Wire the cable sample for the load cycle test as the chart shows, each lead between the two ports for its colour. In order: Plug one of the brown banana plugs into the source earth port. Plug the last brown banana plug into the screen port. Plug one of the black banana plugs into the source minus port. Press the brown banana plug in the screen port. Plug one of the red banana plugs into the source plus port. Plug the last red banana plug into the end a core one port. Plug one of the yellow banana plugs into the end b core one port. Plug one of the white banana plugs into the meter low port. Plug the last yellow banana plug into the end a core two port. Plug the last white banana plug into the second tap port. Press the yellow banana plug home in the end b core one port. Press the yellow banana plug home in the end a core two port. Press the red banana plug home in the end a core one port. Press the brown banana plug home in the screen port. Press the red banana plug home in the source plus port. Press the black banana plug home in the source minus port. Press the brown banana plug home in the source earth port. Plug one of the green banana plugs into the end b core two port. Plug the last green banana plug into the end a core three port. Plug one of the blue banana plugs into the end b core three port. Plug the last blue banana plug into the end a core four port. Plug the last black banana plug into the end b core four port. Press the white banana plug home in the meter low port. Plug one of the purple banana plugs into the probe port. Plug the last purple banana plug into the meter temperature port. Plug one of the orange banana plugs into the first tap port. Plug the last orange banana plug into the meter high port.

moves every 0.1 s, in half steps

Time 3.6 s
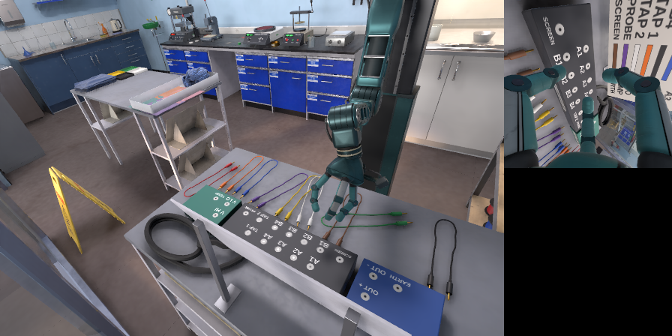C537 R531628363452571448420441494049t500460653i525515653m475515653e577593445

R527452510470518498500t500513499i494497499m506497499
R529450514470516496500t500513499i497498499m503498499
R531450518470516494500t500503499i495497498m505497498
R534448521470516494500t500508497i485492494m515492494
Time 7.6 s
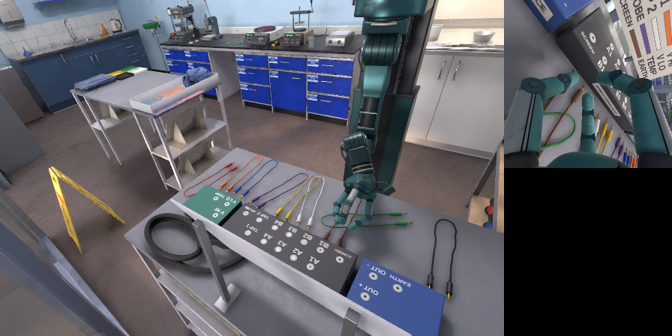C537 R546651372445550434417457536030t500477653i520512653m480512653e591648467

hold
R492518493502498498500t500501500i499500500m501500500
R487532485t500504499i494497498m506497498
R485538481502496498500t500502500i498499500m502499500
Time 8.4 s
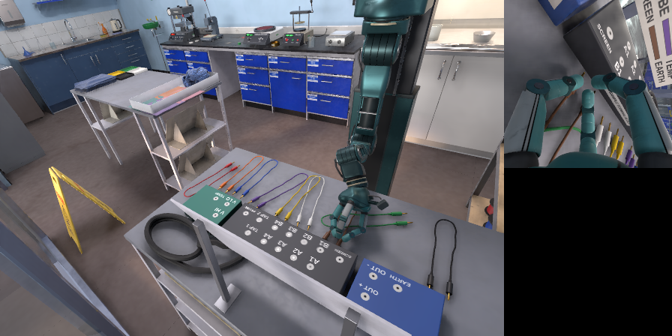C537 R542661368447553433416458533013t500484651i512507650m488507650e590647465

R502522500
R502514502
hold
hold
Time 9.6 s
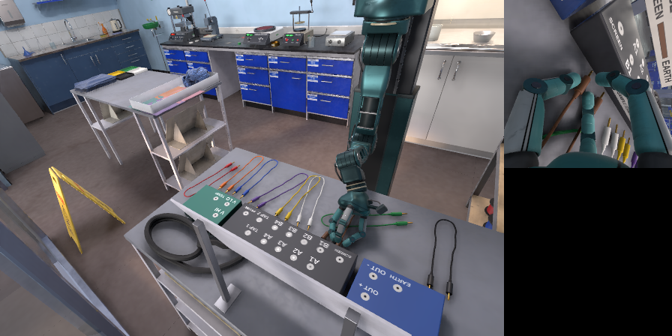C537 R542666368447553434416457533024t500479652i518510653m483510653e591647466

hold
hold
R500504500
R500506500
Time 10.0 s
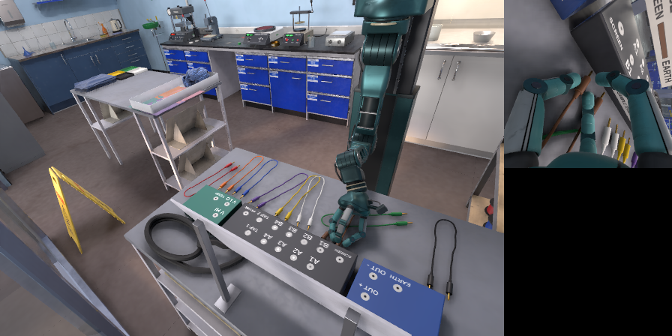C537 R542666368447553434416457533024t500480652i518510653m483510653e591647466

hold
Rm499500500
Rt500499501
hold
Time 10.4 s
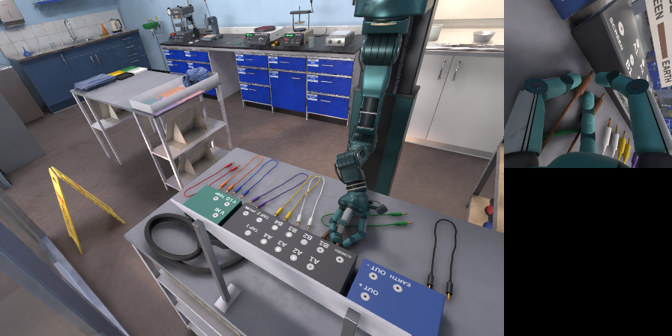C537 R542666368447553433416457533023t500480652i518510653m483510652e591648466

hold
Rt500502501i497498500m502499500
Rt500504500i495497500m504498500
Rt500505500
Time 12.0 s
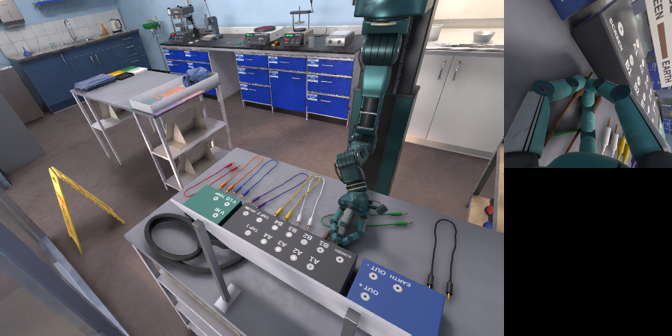C537 R542666368447553434416457533002t500488652i502501651m489507651e591647466

R500490500t500506497i493496495m508496496
R500482502t500506497i493496495m508495496
R500474502i492495495m508495496
R500470502t500499502i503502502m499501502
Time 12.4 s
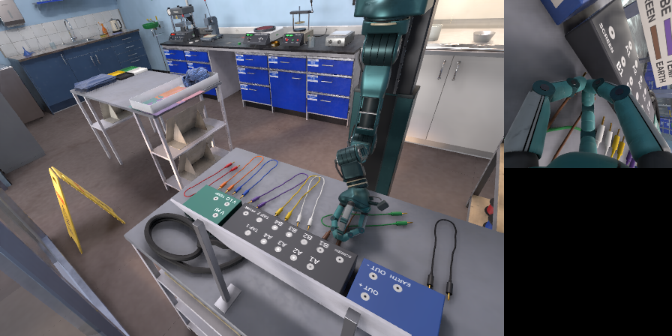C537 R542661368447553434416457533000t500489651i500500650m490506651e590647465

R502470502t500502502m501499502
R502470502m502499501
R502468502t500506500m505497500
R502470502t500506499m506497499
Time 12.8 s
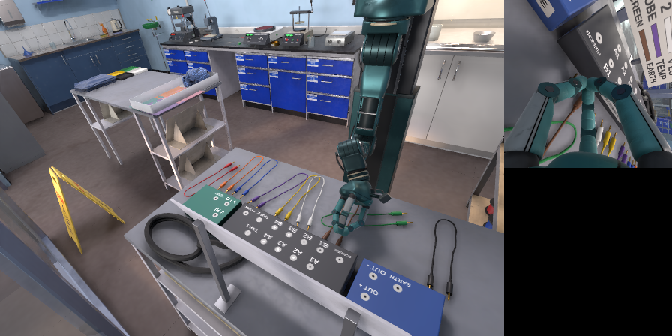C537 R543655369447553434416457533000t500491654i504502653m491505653e589647463

R500472502m506497499
R500482500t500512494i488493492m513492492
R500494500t500521487i476486481m525486481
Rt500528480i468482470m533481470
Rt500527481i469482471m532482471
R500502500t500526482i470482472m531482472
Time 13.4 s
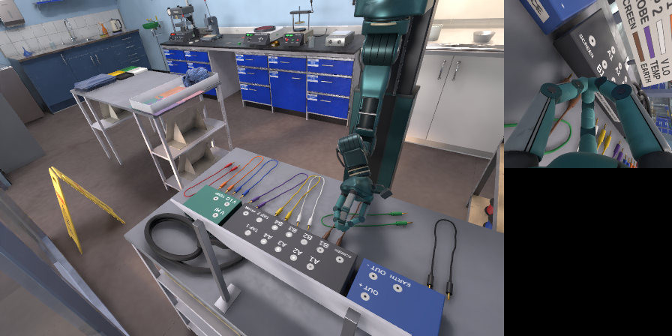C537 R543652369447553434416457533000t500494652i504502652m494504652e588647462

R500516500t500517488i479488482m522487482
R500528500t500500496i498499495m504498494
R498534500t500487500i512507500m490506500
R498534498500498500500t500487501i514508502m489506501
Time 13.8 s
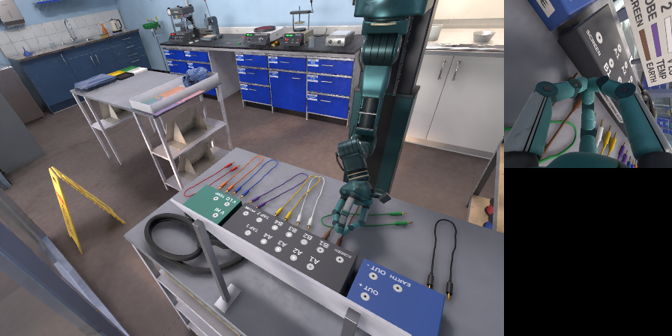C537 R543656369447553434416457533000t500492651i505503650m493504651e589647464

R498534498i512507503
R500534500m495503501
R500528500i502501500
R500520500t500499500
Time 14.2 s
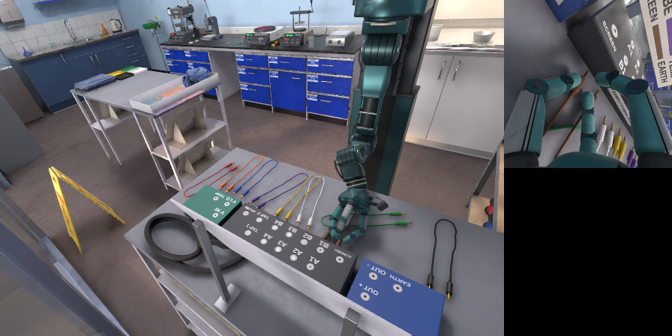C537 R542664369448553433415457532023t500480653i518510653m483510653e590647466

R500518500
R500516500
hold
R500506500
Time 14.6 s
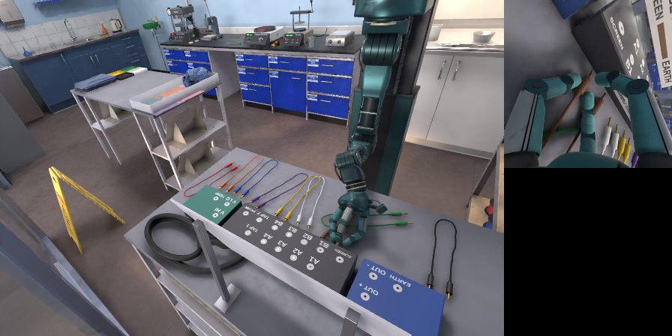C537 R542666369448553433416457532023t500480652i517510652m483510652e591648467

hold
hold
hold
hold
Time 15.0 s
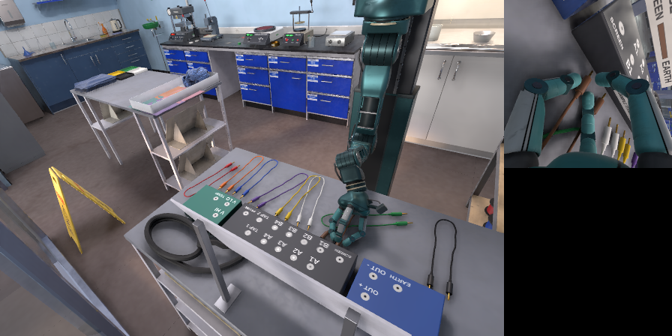C537 R542666369448553433416457532023t500480652i517510652m483510652e591648466

Rt500504500i496498500m504498500
hold
Rt500504500i496498500m504498500
Rt500504500i496497500m504498500
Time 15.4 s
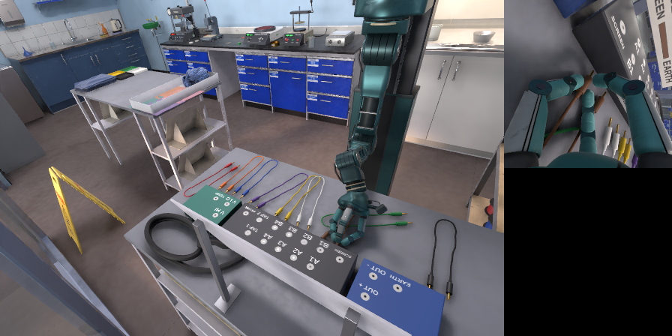C537 R542666369448553433415457532015t500485652i514508652m486508652e591648467

Rt500504498i494496497m506496497
Rt500514493i482490489m518489489
Rt500519489i478487484m524486483
Rt500512494i490494494m515491491
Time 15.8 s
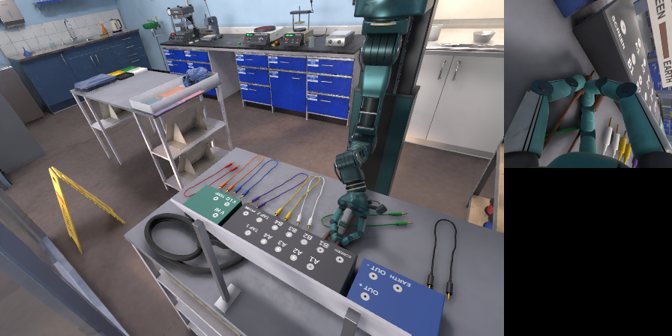C537 R542667369448553433415457532001t500487651i502501646m490506651e591648467

Rt500508496i499499500m511494494
Rt500510496i498499499m512493493
Rt500511495i496498498m514492492
Rt500512494i495497497m515491491
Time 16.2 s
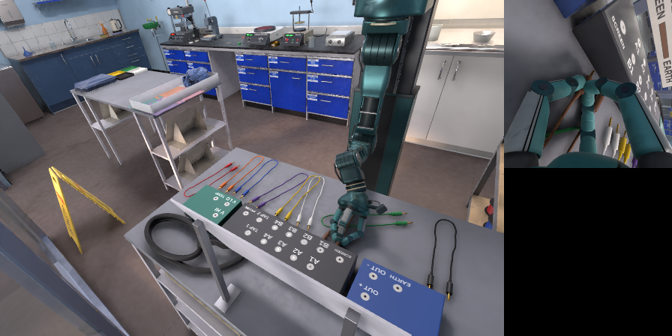C537 R542667369448553433415457532002t500487652i502501646m489506651e591648467

Ri494497496m516491490
Rt500513493
hold
Rt500511494i495497497m515492491
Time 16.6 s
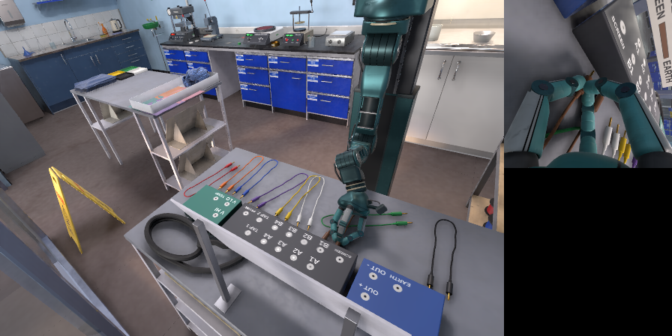C537 R542667369448553433415457532001t500487652i502501646m490506651e591648467

Rt500494500i509505504m497502499
Rt500488499i511506504m493504499
Rt500490498
Rt500488499i508505502m493504499
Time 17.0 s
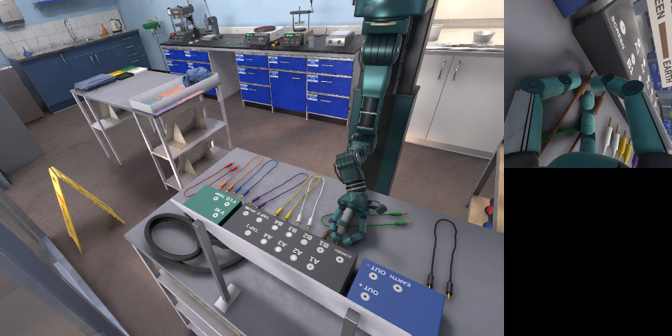C537 R542666369448553433415457532017t500479649i511507650m485509650e591648466

Rt500492502i503502501m494503501
Rt500498504m494504503
Rt500501505i499500500
Rm499501503
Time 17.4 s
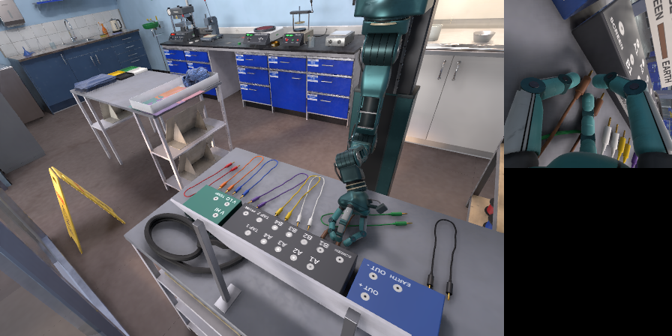C537 R543666369448553433415457532023t500479652i513508651m481511651e591648466

Rt500499502m502499502
Rm504498502
Rm505497500
hold
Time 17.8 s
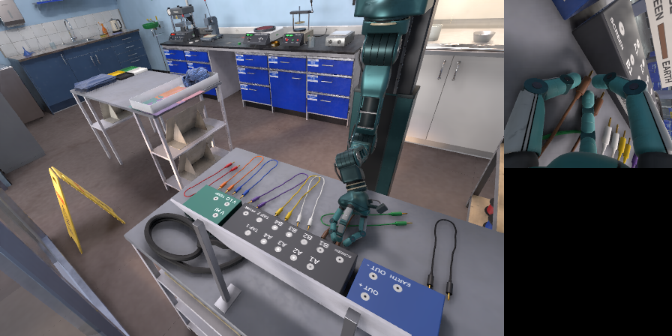C537 R543666369448553433415458532018t500480652i513508651m485509653e591648467

Rm499501498
hold
hold
hold
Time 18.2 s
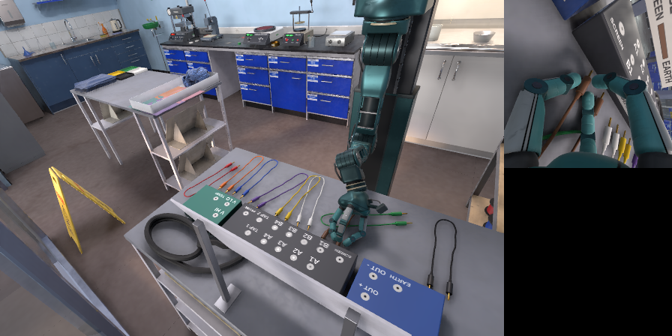C537 R543666369448553433415458532020t500480652i513508651m483510651e591648467

hold
hold
Rt500506500m505497501
Rt500511500
Rt500509502
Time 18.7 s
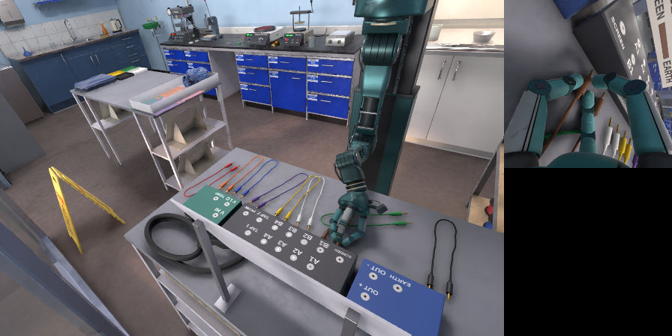C537 R543666369448553433415458532014t500485653i513508651m486508652e591648467

Rt500510501m504498501
Rt500508499m505497500
Rt500505496m506496499
Rt500495497m508496497
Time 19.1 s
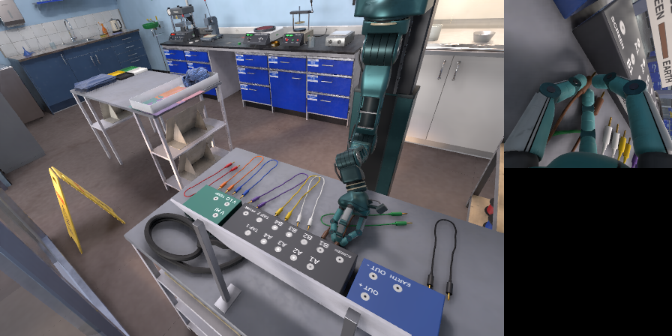C537 R543666369448553433415457532011t500488655i513508651m486508654e591648467

Rt500492498m509495495
Rt500492497
Rt500494497m504497496
Rt500498498m501500497
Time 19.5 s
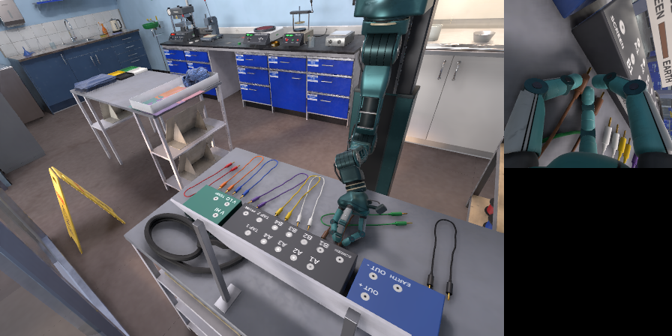C537 R542666369448553433416457532012t500481650i513508651m492504651e591648466

Rt500504501m496502499
Rt500505502m492505502
Rm490506505
hold
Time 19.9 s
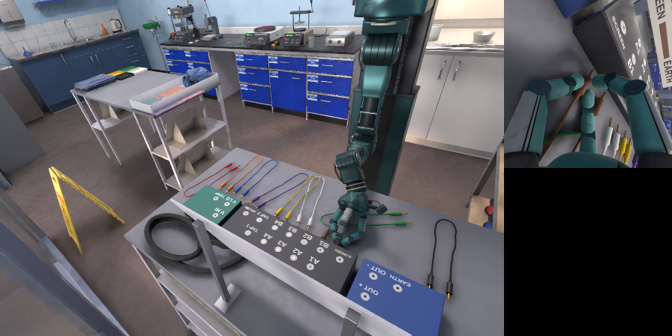C537 R543667369448553433415458532014t500485651i513508651m487508651e591648467

Rt500502500m497502503
Rt500502500m500500502
Rt500503500m503498501
Rm505497501
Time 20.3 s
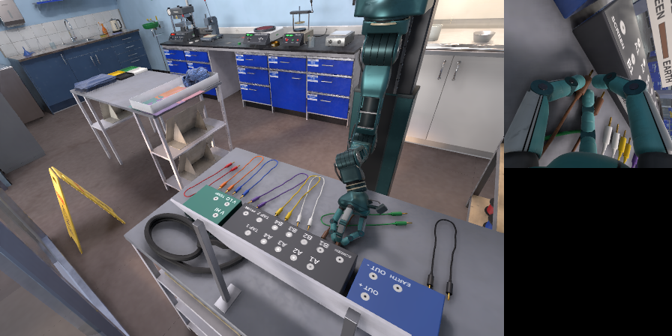C537 R543666369448553433415457532013t500486652i513508651m486508653e591648467

Rt500503500m506497500
Rm506496498
Rt500504500m506497496
Rm501499497
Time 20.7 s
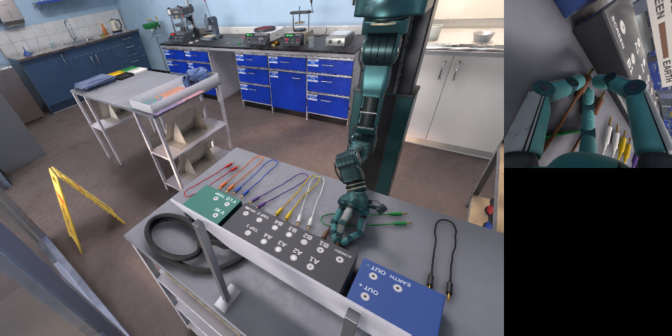C537 R542666369448553433415457532012t500486653i513508651m488507654e591648467

Rm498501498
Rm498501498
Rm500500498
hold
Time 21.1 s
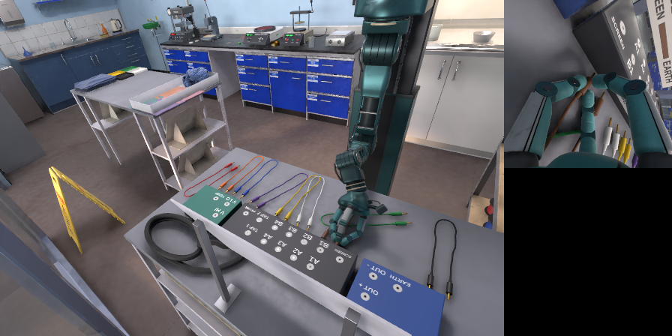C537 R542666369448553433415457532012t500488653i513508651m486508652e591648467

hold
hold
hold
hold
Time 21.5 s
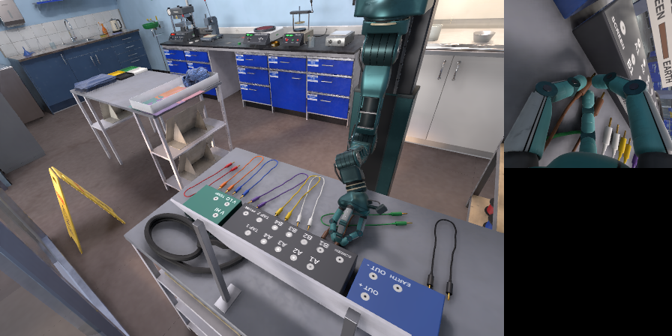C537 R542666369448553433415457532012t500489653i513508651m486508652e591648466

R500498500
R500494500
R500492500m503498501
R500488500m506496501
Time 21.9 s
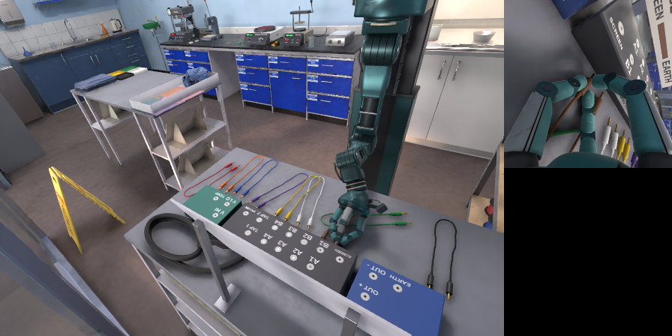C537 R543666369448553433415458532012t500489653i513508651m485509653e591648466

R500482500m507496500
R498476498m509495499
R500474498m510494496
R500476500m510495494
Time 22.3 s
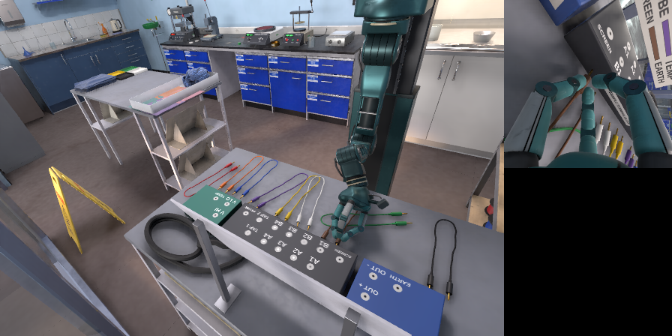C537 R542661368448553433415458532010t500488654i513508651m489506655e590647465

R500486500
hold
R500500500i500500501m493504502
hold
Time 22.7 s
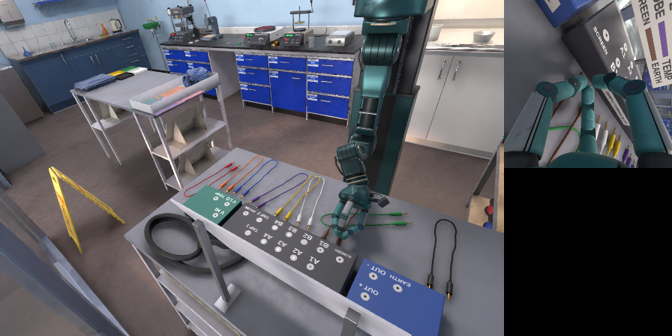C537 R542659368448553433415457532006t500490653i513508651m492505651e590647464

hold
R502484500509498493500i500500501
R502470502517498485500
R500464502521500484500
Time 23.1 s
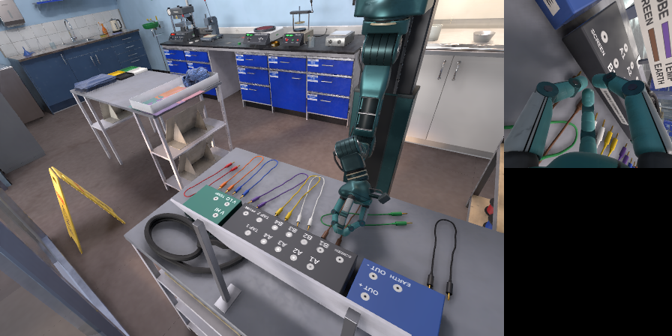C537 R543656369451560436413460529010t500490653i513508652m488507652e587646460

R500466502523502482500
R502464502523500482500
R502466502521500484500
R500480502515500491500
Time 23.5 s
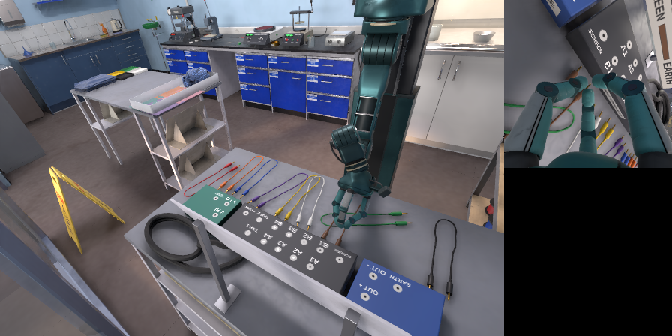C537 R543649370460576448408468523010t500490653i513508652m488507652e578642448

hold
hold
hold
Rt500496501i503502501m497502501
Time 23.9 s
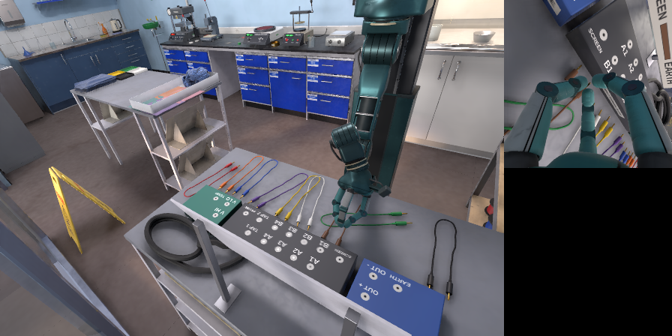C537 R543649370461577449408468522010t500490653i513508652m488507652e577641446

Rt500479506i518510505m483510505
Rt500456507i535520506m465520506
Rt500447502i541524503m448530500
Rt500455496i541524496m461522497
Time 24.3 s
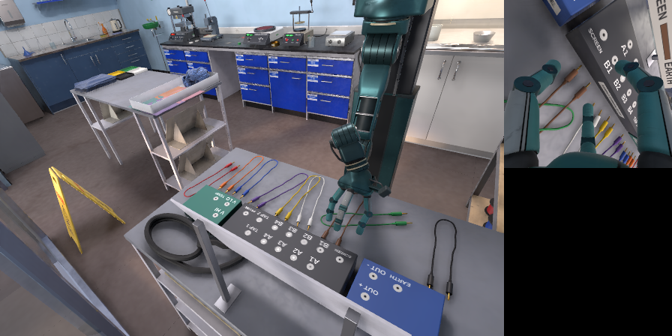C537 R543649370461577449408468522103t500441659i550529659m446531658e577641446

Rt500470494i529517494m472516494
Rt500482495
Rt500490497i507504497m493504497
Rt500494498
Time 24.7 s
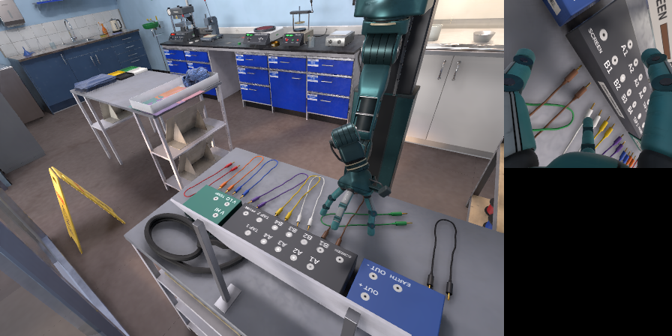C537 R543649370461577449408468522148t500416653i572542653m428542653e577641446

hold
hold
R500502498t500510500i496497500m505497500
R498506498t500514500i491495500m510494500
